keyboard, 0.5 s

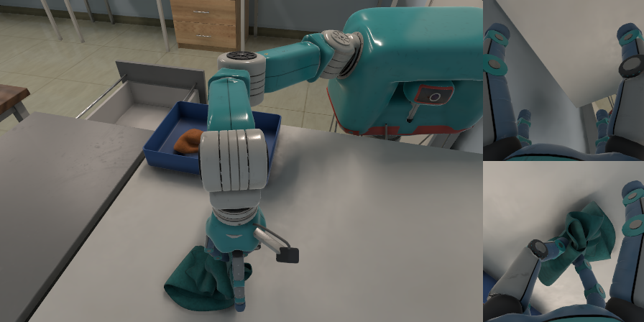R -9 430 218, 0 100 -2, -100 0 -7, 2, tips 0 0 122, 76 0 121, 0 16 121, -80 0 120. L 590 285 270, 0 100 0, -100 0 -2, 126, tips 0 73 123, 73 0 123, 0 -73 123, -73 0 123. Camera 1322, 0 70 71, 100 0 0

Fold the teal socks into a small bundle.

R> a78 f29 s2 e2 x2 ring 3 0 1
